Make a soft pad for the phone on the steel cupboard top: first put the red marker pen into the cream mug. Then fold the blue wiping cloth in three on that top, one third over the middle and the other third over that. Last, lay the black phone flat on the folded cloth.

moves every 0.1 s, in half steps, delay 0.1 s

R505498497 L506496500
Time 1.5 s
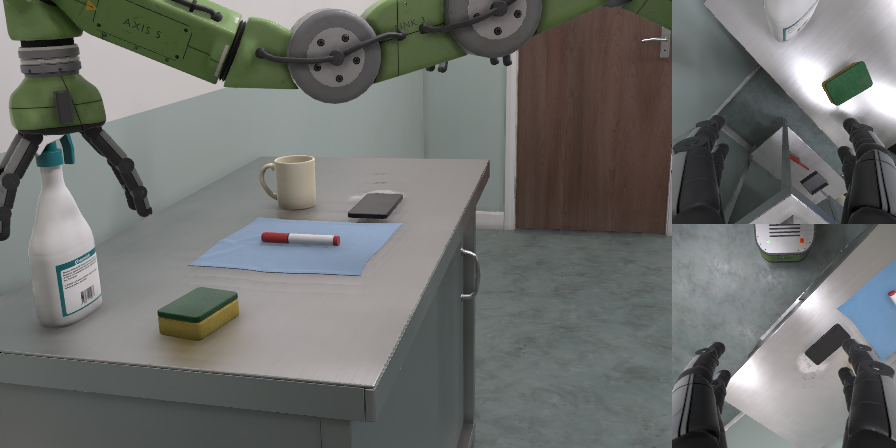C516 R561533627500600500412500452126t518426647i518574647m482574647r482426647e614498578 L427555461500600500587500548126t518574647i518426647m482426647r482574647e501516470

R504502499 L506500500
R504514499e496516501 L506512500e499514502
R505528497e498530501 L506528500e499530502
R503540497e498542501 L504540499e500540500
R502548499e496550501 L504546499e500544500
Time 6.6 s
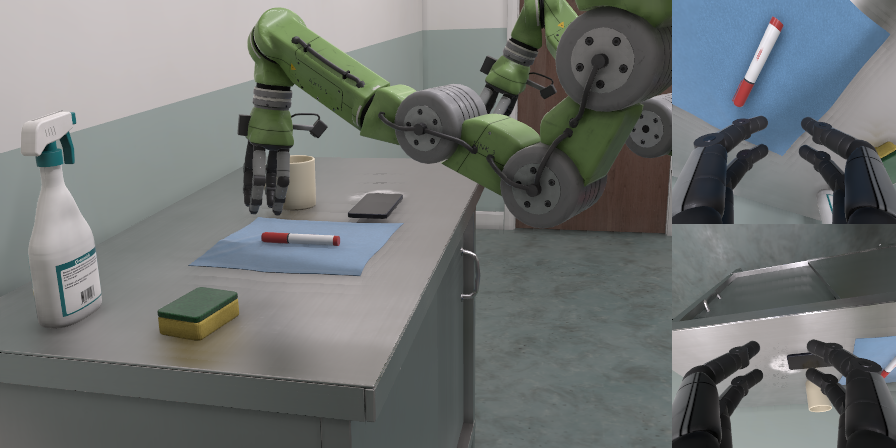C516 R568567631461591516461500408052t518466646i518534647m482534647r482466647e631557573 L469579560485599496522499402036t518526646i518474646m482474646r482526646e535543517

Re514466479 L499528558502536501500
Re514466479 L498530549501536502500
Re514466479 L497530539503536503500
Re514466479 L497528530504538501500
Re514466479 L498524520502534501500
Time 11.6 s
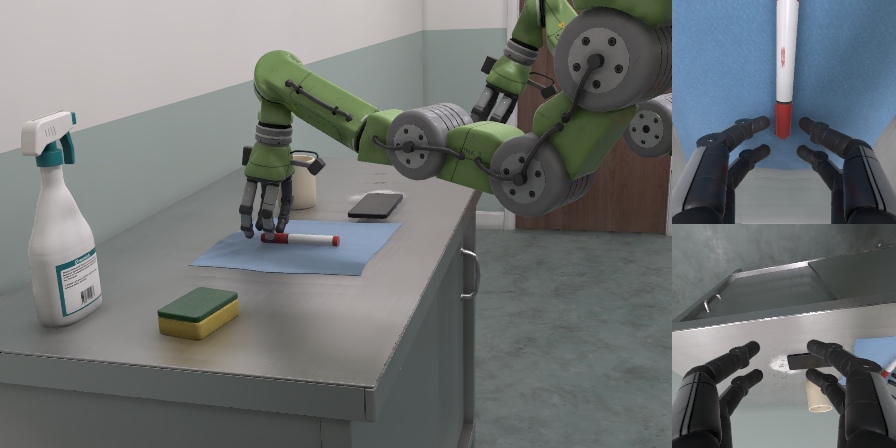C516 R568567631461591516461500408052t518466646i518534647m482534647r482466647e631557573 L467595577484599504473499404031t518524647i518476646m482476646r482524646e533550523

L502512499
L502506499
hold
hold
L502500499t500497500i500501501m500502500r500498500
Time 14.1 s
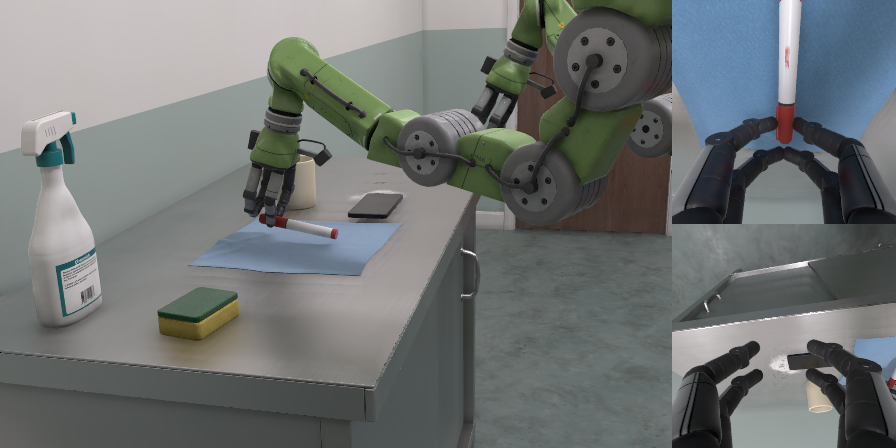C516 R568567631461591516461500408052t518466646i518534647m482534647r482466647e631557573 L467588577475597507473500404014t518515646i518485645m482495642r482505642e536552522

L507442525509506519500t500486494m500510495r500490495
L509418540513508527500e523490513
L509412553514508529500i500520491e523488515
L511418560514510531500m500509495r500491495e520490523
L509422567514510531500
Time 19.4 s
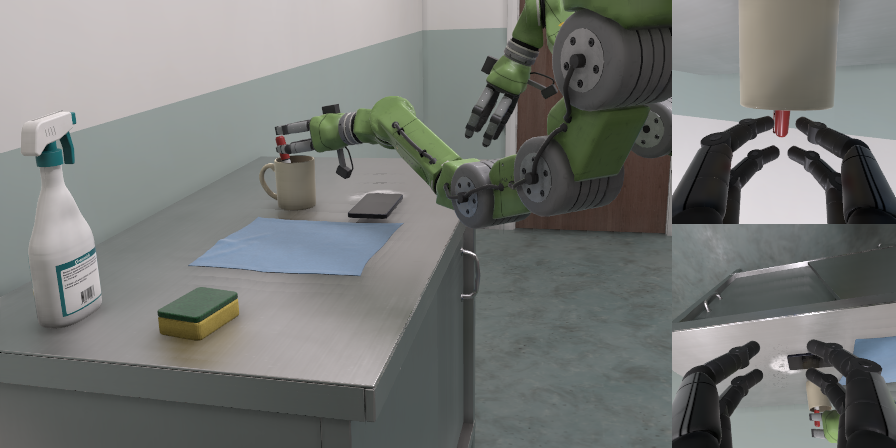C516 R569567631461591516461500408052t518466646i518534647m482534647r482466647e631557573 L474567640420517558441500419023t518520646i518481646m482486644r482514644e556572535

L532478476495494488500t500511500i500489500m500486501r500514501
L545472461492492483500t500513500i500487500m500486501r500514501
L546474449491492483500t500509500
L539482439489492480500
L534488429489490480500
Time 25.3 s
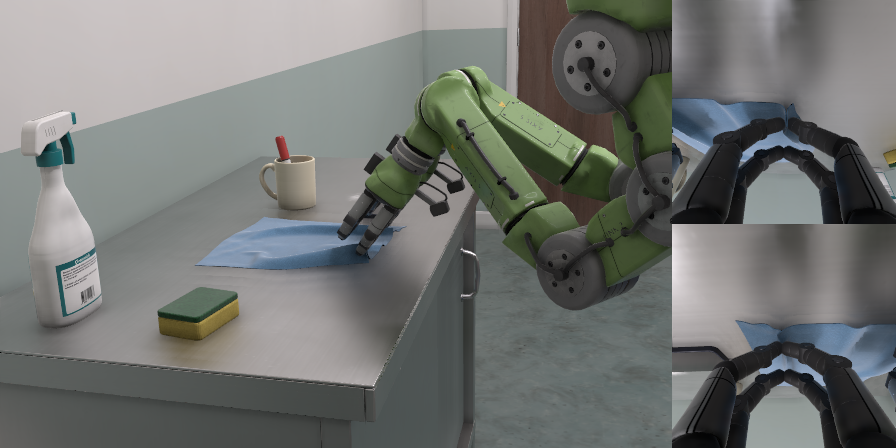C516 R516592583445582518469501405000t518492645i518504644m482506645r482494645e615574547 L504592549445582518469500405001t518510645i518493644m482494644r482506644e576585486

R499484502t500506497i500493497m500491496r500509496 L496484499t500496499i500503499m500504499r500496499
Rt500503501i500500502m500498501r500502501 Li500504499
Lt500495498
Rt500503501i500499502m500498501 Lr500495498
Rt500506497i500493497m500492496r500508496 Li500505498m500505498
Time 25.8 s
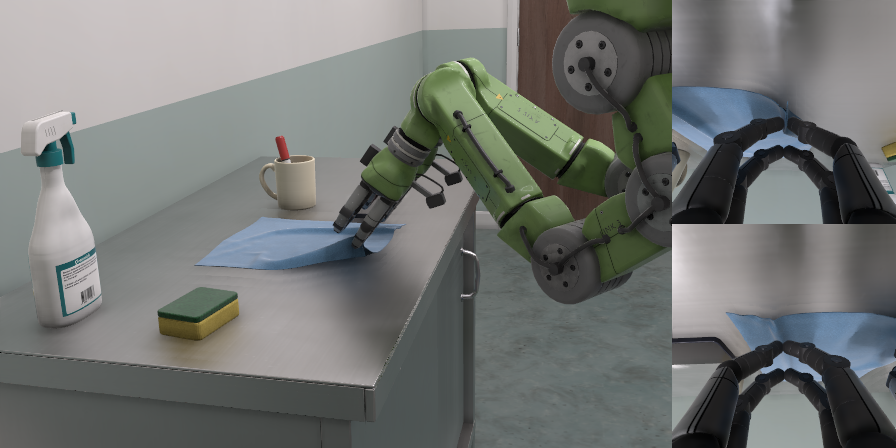C516 R515589584445582518469501405000t518493648i518506647m482507647r482493647e614572547 L503589549445582518469500405001t518509646i518493645m482494645r482506645e575583487

Rt500512494i500484492m500483492r500517492
Rt500516492i500479489m500478489r500522489 L504498501
Rm500479489
Rr500521489 L504498501
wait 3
R504500501t500513493i500481490m500480489r500520489
R507502506t500502497i500493496m500493495r500507495
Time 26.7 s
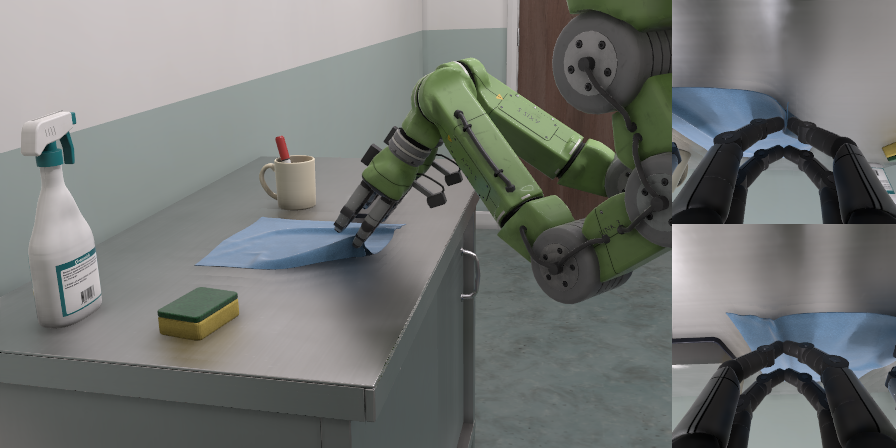C516 R515589584445582518469501405000t518495647i518505646m482505647r482495647e614572547 L504589549445582518469500405001t518509646i518493645m482494645r482506645e575583488

R508502507t500485500i500515500m500514500r500486500
R508500507t500473500i500528501m500527500r500473500
R509500505i500528502m500527501r500473501
R509502505t500485500
R508502507
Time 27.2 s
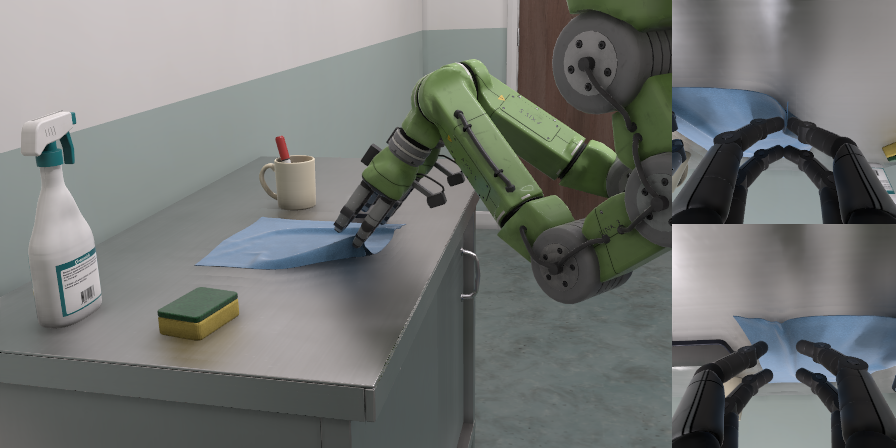C516 R516590585445582518469501405039t518471647i518526647m482526647r482474647e615573548 L504589549445582518469500405001t518509646i518493645m482494645r482506645e575583487

R508502507498498499500
R509504505
R507506504
R505508504
R506510502
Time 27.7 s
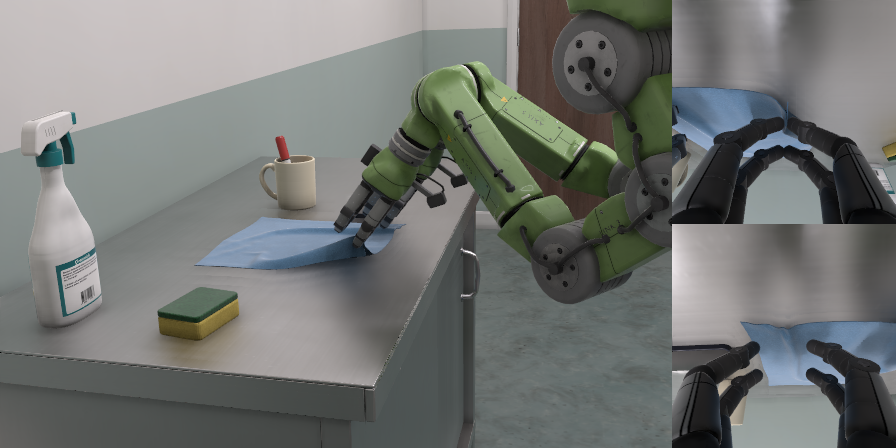C516 R518591587446582517470500405051t518466647i518533647m482534647r482466647e616574549 L504589549445582518469500405001t518509646i518493645m482494645r482506645e575583487

R504512499
R502512499
R502512499
R502514499
hold
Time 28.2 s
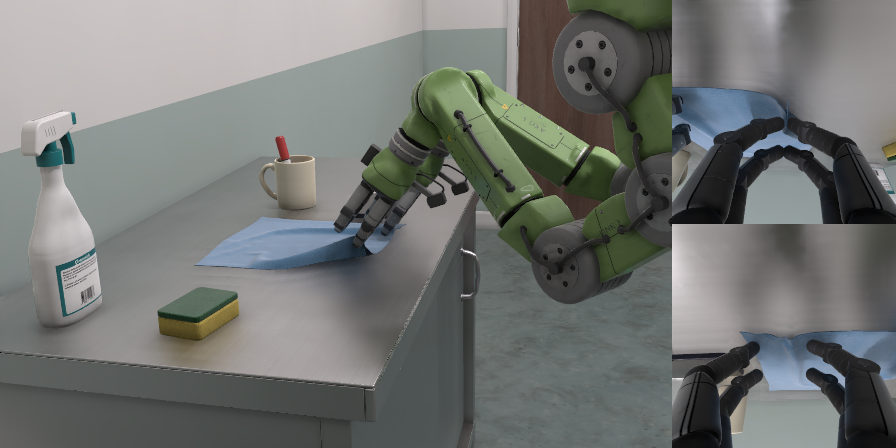C516 R518595587446582517470500405051t518466647i518533647m482534647r482466647e617576549 L504589549445582518469500405001t518509646i518493645m482494645r482506645e575583487

Ri500501500 L502500499
R502508501i500502500
hold
Rt500503500i500498500m500497500r500503500
R501508496t500505499i500493499m500492499r500507499
R500508492t500511498i500485497m500485497r500515497
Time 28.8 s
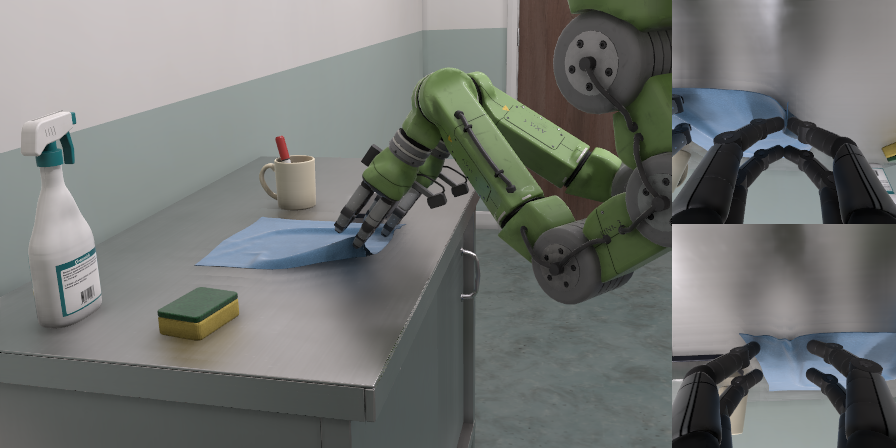C516 R518595587445582517470499405051t518467647i518533646m482534647r482467647e617576549 L504589549445582518469500405001t518509646i518493645m482494645r482506645e575583487

R499508489t501515496i500478495m500479494r500521494
R501506490t501514497i500480495m500482495r500518495
R501504490t501512497i500485496m500486496r500514496
R500504487t500509498i500490498m500491498r500509498
R500502487t500507499r500506499
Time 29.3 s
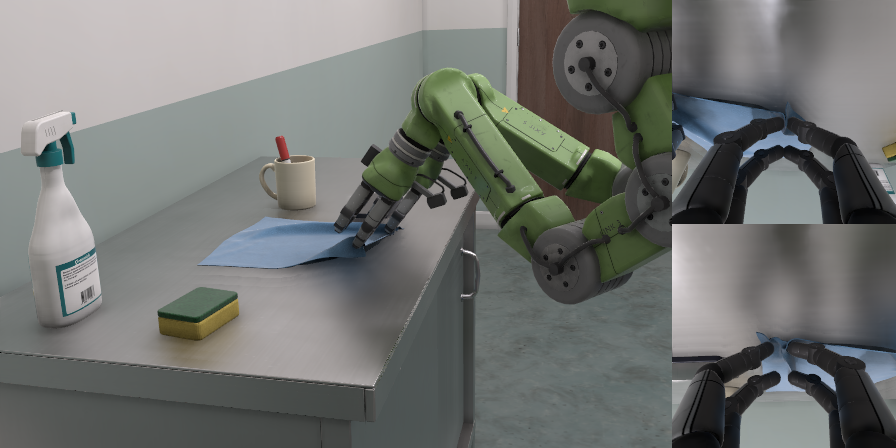C516 R517596585445582517470500405011t519484643i518511641m482510641r482490641e617576548 L504589549445582518469500405001t518509646i518493645m482494645r482506645e575583487

R500502487t500505500i500495500m500496500r500504500
R499502489t500506500i500494499m500495500r500505500
R499502489t500506499i500494499m500494499r500506499
R499502489t500507499i500492498m500492498r500508498
R499502489t500508498i500491497m500491497r500509497
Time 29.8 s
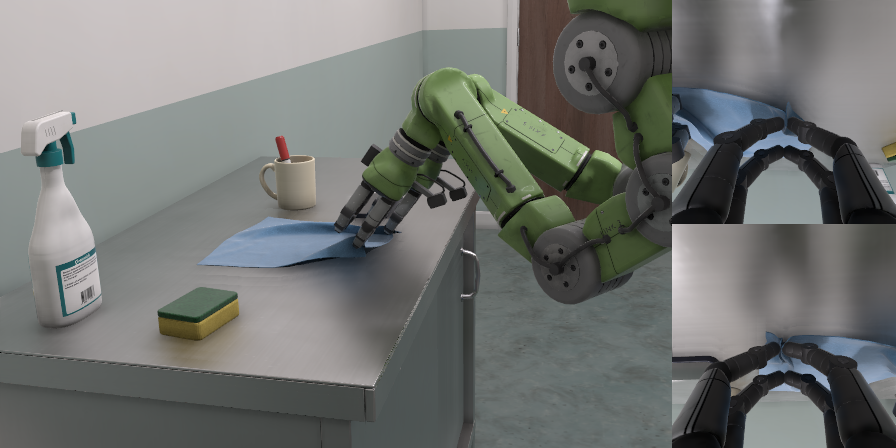C516 R517596583445582517470500405001t518489643i518506642m482506642r482494642e616576546 L504589549445582518469500405001t518509646i518493645m482494645r482506645e575583487

R500502492t500509497i500490496r500510496
R500502494t500510497i500489496m500490496
R501502496m500489495r500511495
hold
Rm500490496r500510496
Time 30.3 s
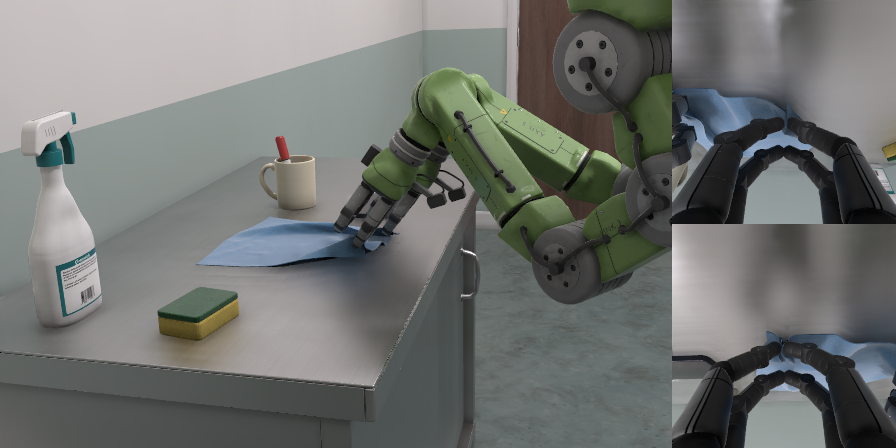C516 R516595581445582517470500405000t518490645i518506644m482506643r482494643e616576546 L504589549445582518469500405001t518509646i518493645m482494645r482506645e575583487

R502502499t500510495i500487494m500489495r500512495
Rt500511495m500488495
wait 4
R502500499
R502494499
R500486500
R497478503t500507497i500492497m500493497r500507497
R496474505t500503499i500497500m500498500r500502500
R494472505
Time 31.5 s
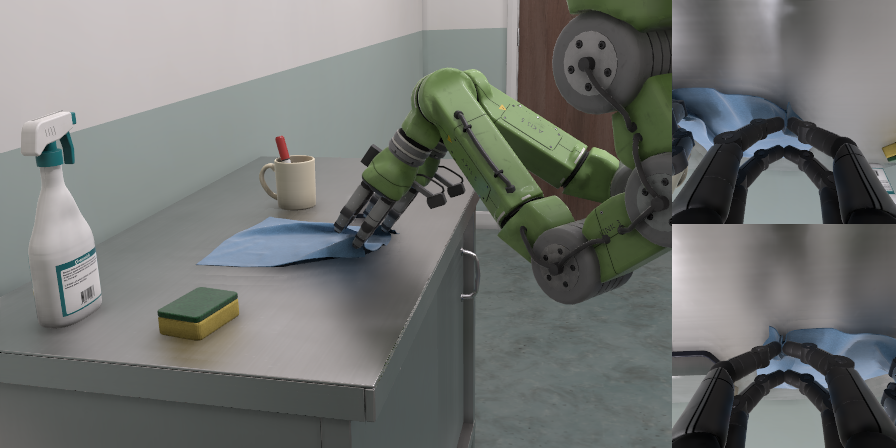C516 R515593581446582517470500405000t518490645i518506644m482506644r482494644e615575546 L504589549445582518469500405001t518509646i518493645m482494645r482506645e575583487

R497478503t500504499m500497499r500503499
R500488500i500496498
Rt500505498i500495498m500496498r500504498
hold
hold
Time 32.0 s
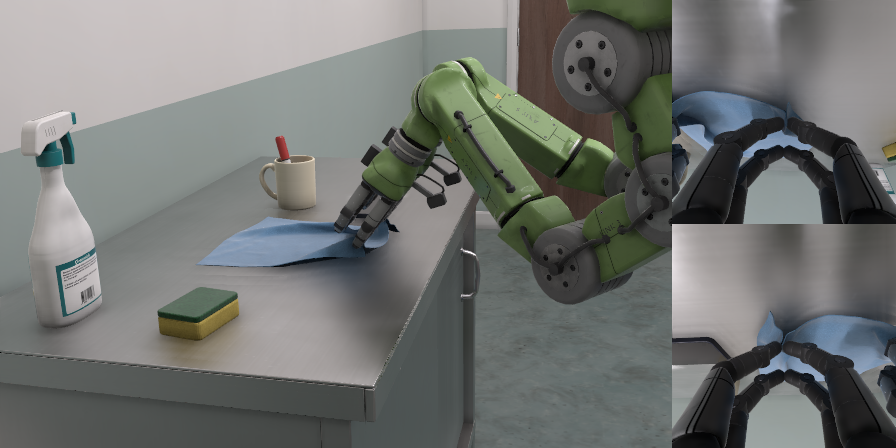C516 R514589582446582517470500405000t518491646i518507645m482506645r482493644e613572547 L504589549445582518469500405001t518509646i518493645m482494645r482506645e575583487

R504498499 L504498499
R516498496 L514498494498502499500
R529500492 L526498489
R545500488501500502500 L542498483
R556500485 L555498477
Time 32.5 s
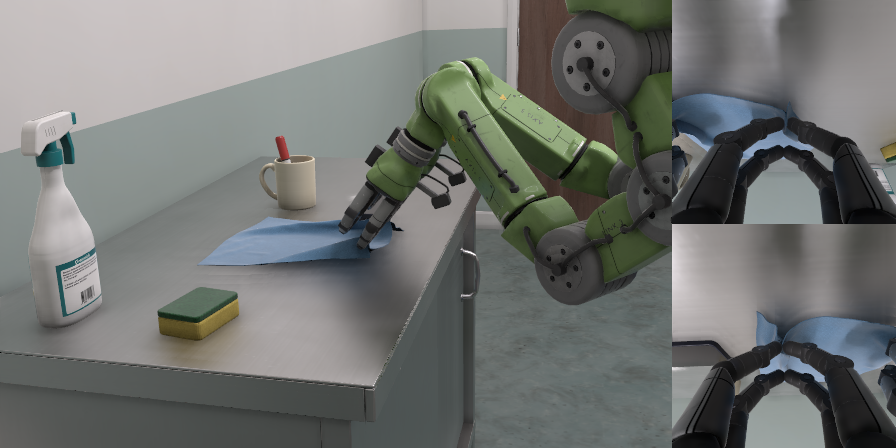C516 R518589581445582517470500405000t518491646i518507645m482506644r482494644e618576546 L507590548446582518468500405001t518509646i518493645m482494645r482506645e578583484

R568500483t500505498i500494498m500495498r500505498 L565498471t500494498i500506498m500506498r500494498
R573500480t500507497i500492496m500493497r500507497 L570500469t500493498i500508497m500508497r500492497
R573500478t500508497i500490496m500491496r500509496 L571502471t500492497i500510496m500510496r500490496
R571500479t500509496i500488495m500489495r500511495 L568500474t500490495i500513494m500512494r500488494
R558502482t500511495i500486493m500487494r500513494 L556500479t500488495i500515493m500514493r500486493
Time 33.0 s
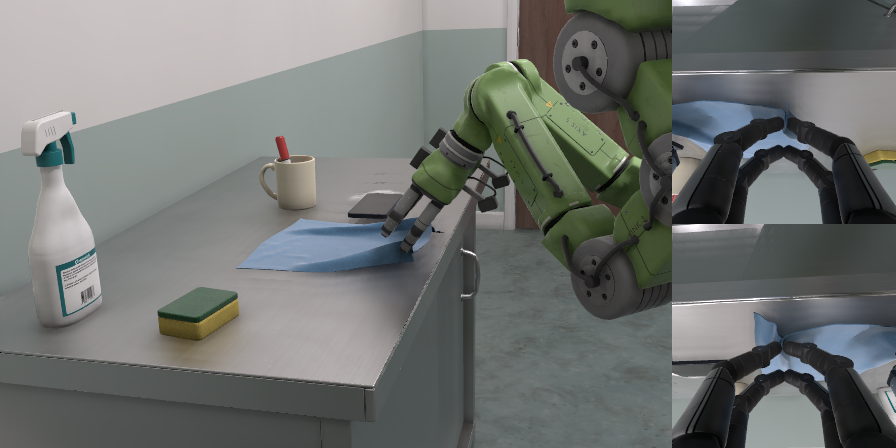C516 R535589576444581518470500405000t518491646i518507645m482506644r482494644e629582542 L523590541445582518468500405000t518509646i518493645m482494645r482506645e584583473

R544502486t500512494i500484492m500486493r500515493 L544500484t500487494i500517492m500516492r500484492
R532500491 L533502489
R521500492m500486493 L521502492t500489495i500514494m500513494r500487494
R512500495t500510496i500487494m500488495r500511495 L512500495t500493497i500508497m500507497r500493497
Rt500506498i500493497m500494498r500506498 Lt500495498i500506498m500505498r500495498
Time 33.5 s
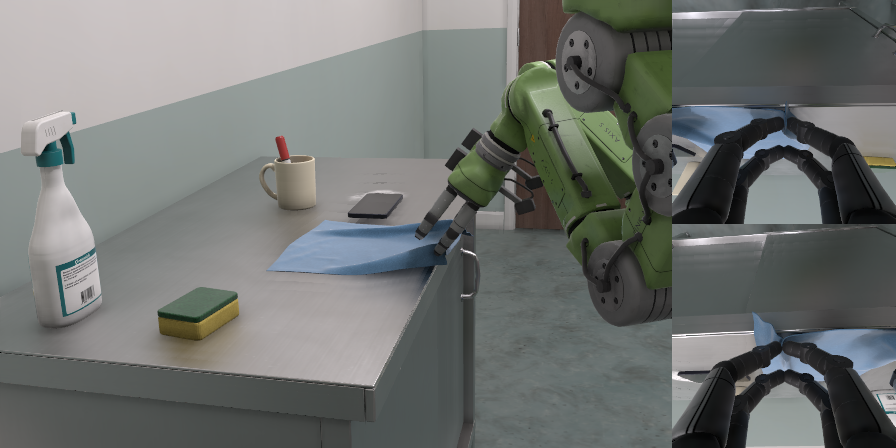C516 R546590573444581518470500405000t518491646i518506645m482506644r482495644e637586539 L534590537446582518468500405000t518509646i518493645m482495645r482506645e585582464

Rt500505498i500495498m500496498r500504498
Ri500494498m500495498 Lr500494498
Rr500505498
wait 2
R481482507497502491500e500498500 L482482505499500496500i500507497e493518546
R460468515494502479500e423446527 L461468511497498491500
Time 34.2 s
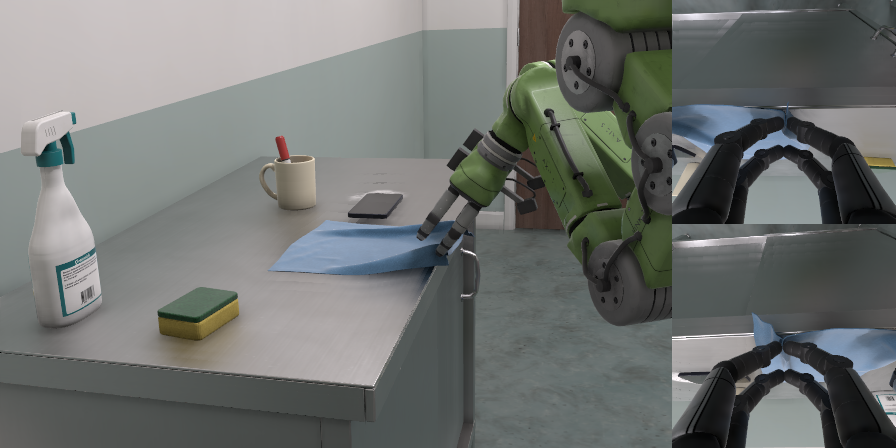C516 R546590573445582517469500405000t518491646i518507645m482506645r482494645e637586539 L534590537446582518468499405001t518509646i518492645m482494645r482506645e585582464

R446470521491500472500t500506498i500493497m500494498r500506498 L447472518496498486500t500493497i500508497m500507497r500493497
R438482525493500475500 L440484518494500484500t500494497i500507497m500506497r500494497
R441496524492500477500t500508497i500491496m500492496r500508496 L441492516496500484500t500493497i500508497m500507497r500493497
R444498521492500479500t500509496i500488495m500489495r500511495 L444498515496500486500t500492497i500510496m500509496r500491496
R446508520494500479500t500511495i500486494m500487494r500512494 L448508514495500488500t500491496i500512495m500511495r500489495
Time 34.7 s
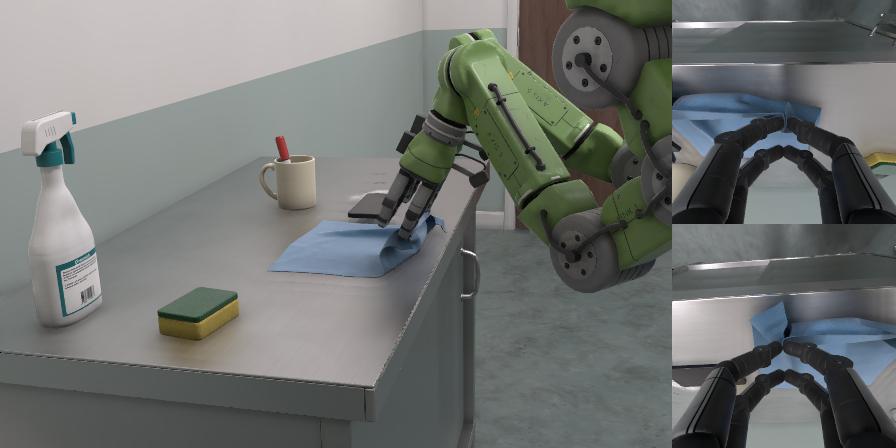C516 R529585579468594510469500405000t518491646i518507645m482506645r482494645e612564549 L517585542459590513469500405000t518509646i518493645m482494645r482506645e577577485

R449516518494500479500t500512494i500484492m500486493r500514493 L450514514497500489500t500489495i500514494m500513494r500487494
R456522516495500482500t500513493i500483491m500484492r500516492 L456520514497500489500t500488494i500516493m500515493r500485493
R465524513496500486500 L464524510497500491500t500486493i500518491m500517491r500483491
R477524514497500489500t500513494 L474522503498500493500
R489518516498500491500 L483516495500500494500
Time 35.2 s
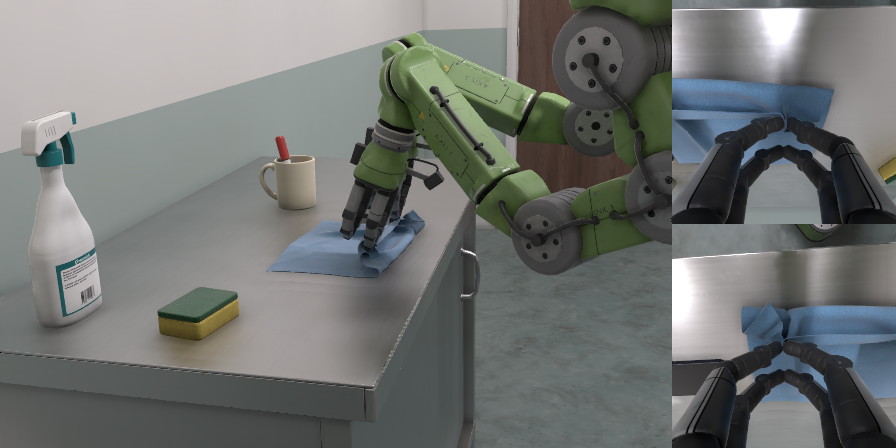C516 R518591583484599505469500405000t518492646i518507645m482505645r482495645e599551553 L506590545469594510469499405000t518509646i518493645m482495645r482505645e570575492

R499510512499500496500 L492508493
hold
hold
Ri500481491
hold
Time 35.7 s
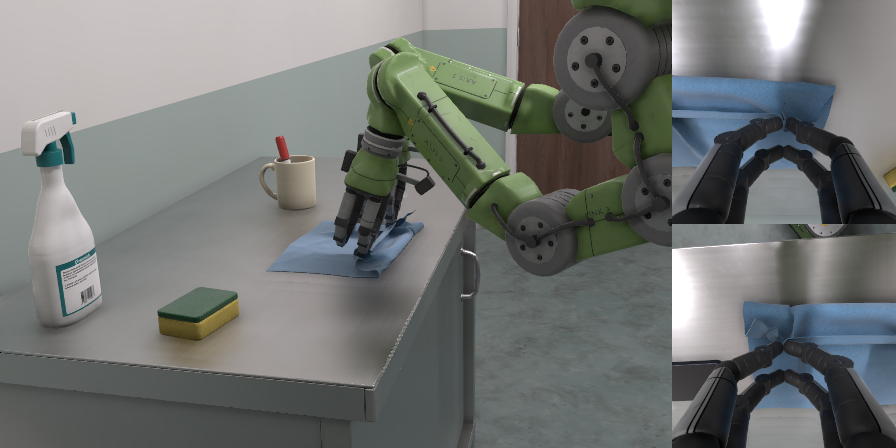C516 R517593584488599504469500405000t518493646i518508645m482505645r482495645e596546555 L504592544471595510469501405000t518508646i518492646m482495645r482505645e568575493

hold
hold
R505500512 L498498491
R504500520 L494498484
R504500522m500484492r500516492 L492500483
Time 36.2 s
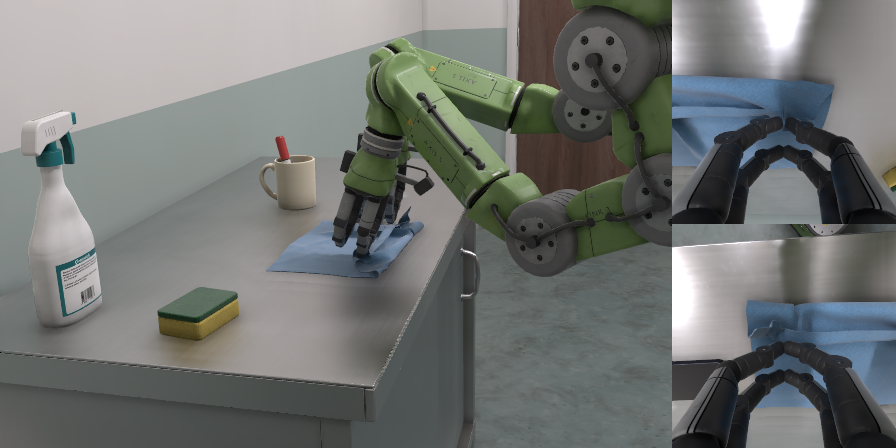C516 R517593586488599504469500405000t518495645i518505645m482505645r482495645e596546555 L503592543471595510469501405000t518507646i518492646m482495645r482505645e568575492

R502500515i500484492 L493498488t500490495i500516493m500514494r500487494
R501500511t500506497i500489495m500489495r500511495 L495498490t500493497i500511495m500509496r500491496
R502498507t500499499i500498499m500499499r500501499 L496498493t500499499i500503499m500500499r500500499
R502498507t500489501i500510501m500510501r500489501 L495498494t500509500i500492500m500490501r500510501
R502498509t500495502i500506502m500506502r500494502 L495498494t500504500i500496501m500494501r500506501
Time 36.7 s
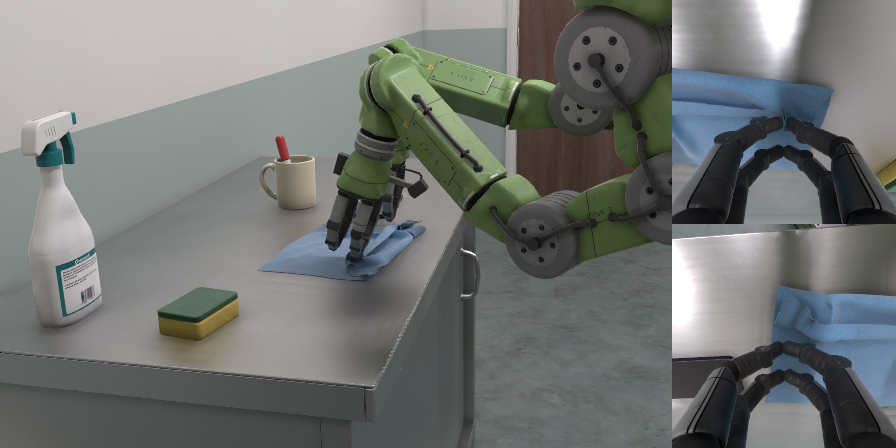C516 R517593590488599504469500405000t518493645i518506645m482507645r482494645e595544557 L501592540471595510469500405001t518509646i518492646m482493645r482507645e567576492

R500498508t500491502i500511502m500510502r500490502 L496498493t500509501i500491501m500491501r500510501
R500494506t500497501i500505501m500505501r500495501 L496494493t500503501i500496501m500495501r500505501
R497468503t500492500i500509500m500509500r500491500 L494470498t500508500i500492500m500491500r500509500
R493444502501500502500t500488500i500512500m500512500r500488500 L493444502499500502500t500511500i500488500m500488500r500512500
R489438501502500509500t500484500i500516500m500516500r500484500 L492438506503500509500t500515500i500484500m500484500r500516500
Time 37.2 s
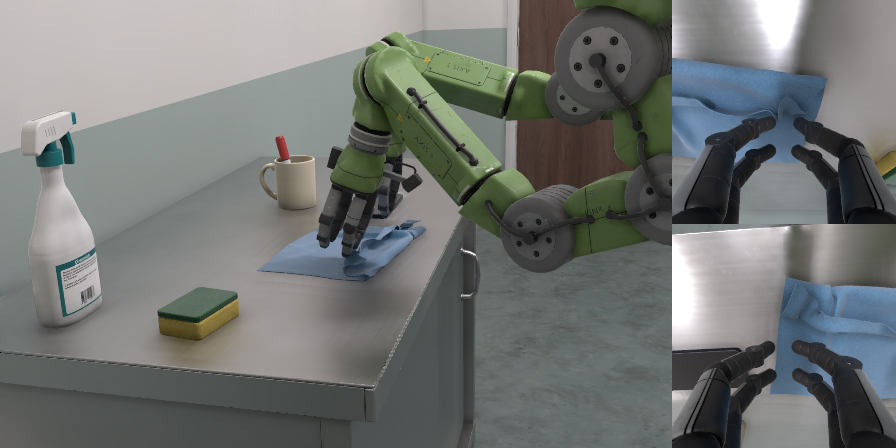C516 R515589592487599504469500405021t518481647i518518647m482518647r482481647e594540559 L499588540470595510469500405021t518519647i518482647m482482646r482519646e566574492

R485442500504500514500t500487500i500514500m500513500r500487500 L489442509507500519500t500512500i500486500m500486500r500513500
R481448501506500516500 L485448510507500525500
R479456500506500516500m500504500 L484456512508500523500t500503500m500496500r500504500
R487474500503500511500 L489474507504500514500i500499500
R498492499 L498490501
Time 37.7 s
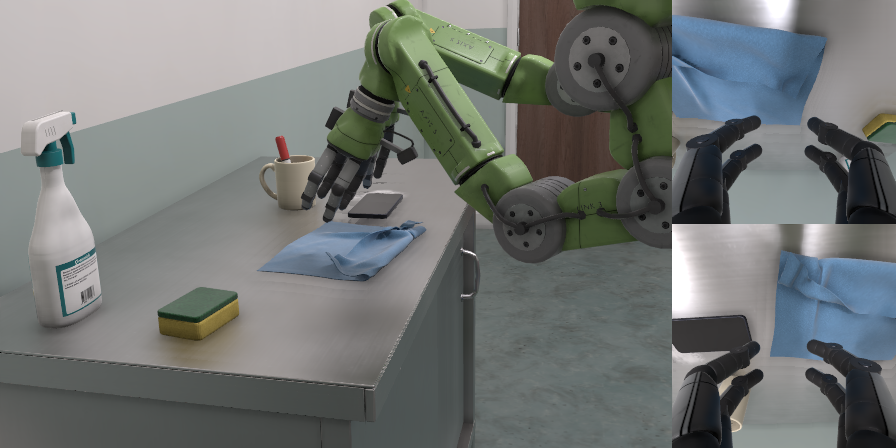C516 R509575592475596508469500405052t518466647i518534647m482533647r482467647e594536558 L494574542455588515469500405051t518533647i518466647m482466646r482533646e564572495

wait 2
R504498499
hold
R516500494501500502500
R541506483504500507500
R562512475503500511500
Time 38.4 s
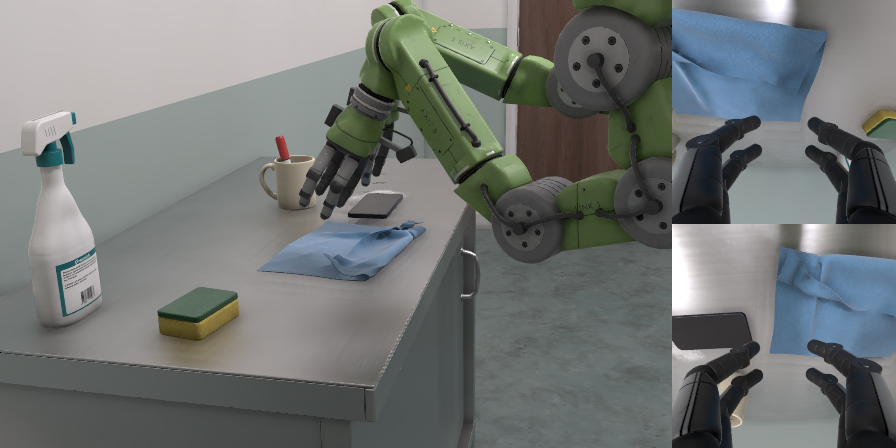C516 R510575592474596509469500405052t518466647i518534647m482534647r482466647e595539558 L494574542454588515469500405051t518534647i518466647m482466647r482534646e564572495

R571516473503500511500 L504496499
R571518473503500511500
R571524471503500511500
R574530470503500511500
R574532470505500512500
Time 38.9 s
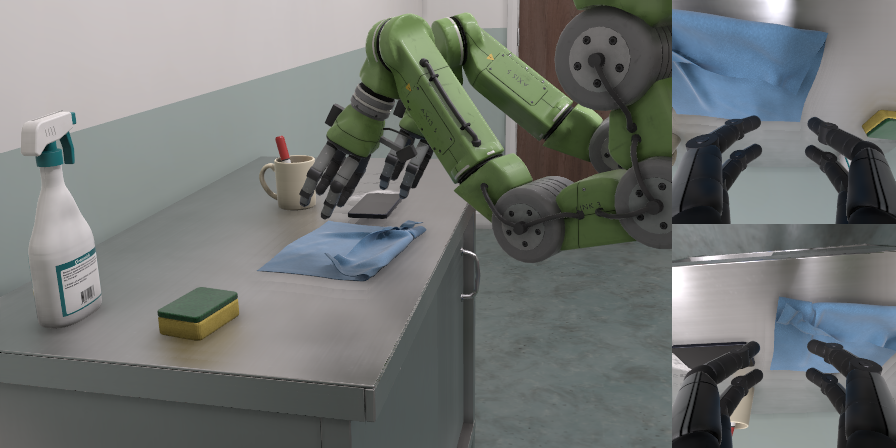C516 R527580585462592512469500405052t518466647i518534647m482534647r482466647e611563551 L494574542454588515469500405051t518534647i518466647m482466647r482534646e564572495

R557526475
R531514486501500502500
hold
hold
hold
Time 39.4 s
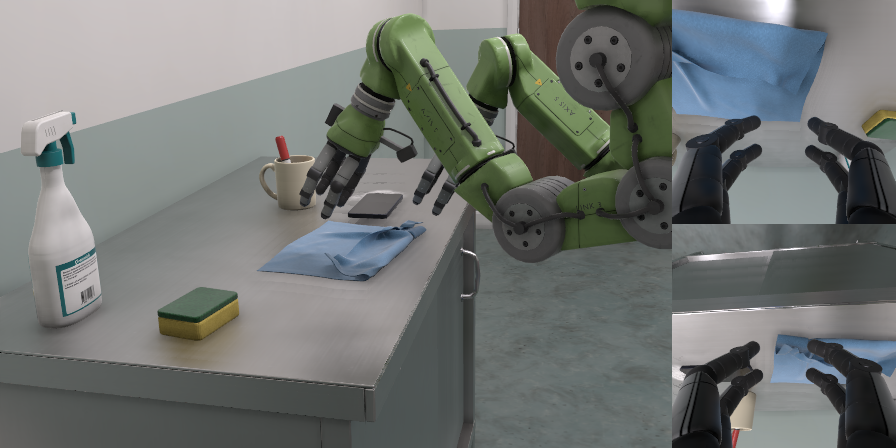C516 R539585581456589515469501405052t518466647i518534647m482534647r482466647e623575546 L494574542454588515469500405051t518534647i518466647m482466647r482534646e564572495

R502498499
R501496496 L500500500
R489496488508500502500 L477514508500504500500
R475496480517500505500 L449528518500506500500
R465496477521502506500 L435536522501506498500
